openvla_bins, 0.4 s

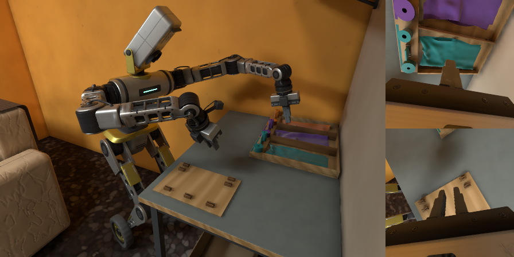R 71 58 829, 39 60 70, 69 32 -65, 18. L 419 -39 1037, 25 92 30, 84 -5 -54, 0. Base. Camera 1321, -1 -90 -44

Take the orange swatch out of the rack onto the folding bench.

128 128 128 128 128 128 41 161 108 161 119 134 115 1 128 128 128
